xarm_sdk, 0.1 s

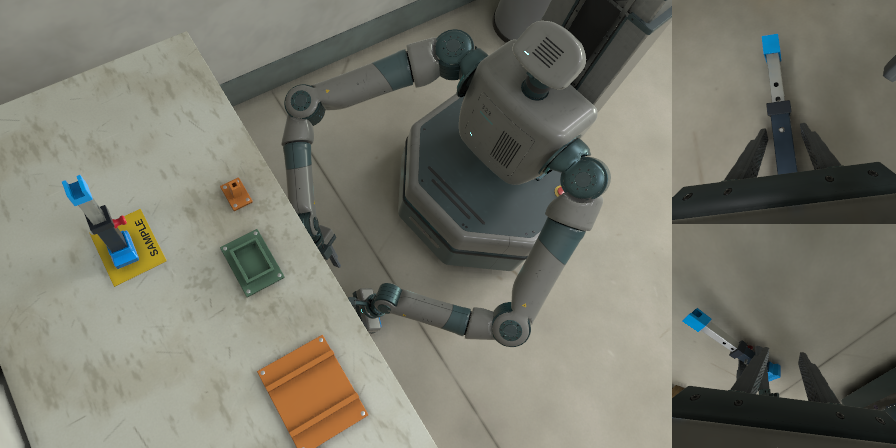R 611 -78 130, -12 38 -92, -95 -31 0, 55. L 665 57 29, 38 -22 -90, -49 -87 1, 60. Base. Camera 1059 330 1914, -29 -27 -92, -77 64 6
right.set_servo_cartesian([610.9, -78.5, 130.2, -179.9, 23.6, -72.1])
right.set_gripper_position(363)
left.set_servo_cartesian([664.8, 56.7, 28.5, 179.7, -26.4, -29.4])
left.set_gripper_position(402)
base.move(0.0, 0.0, 0.0)

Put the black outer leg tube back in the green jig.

right.set_servo_cartesian([610.8, -78.2, 130.2, -179.9, 23.6, -72.1])
left.set_servo_cartesian([664.8, 56.7, 28.8, 179.7, -26.4, -29.4])
left.set_gripper_position(175)
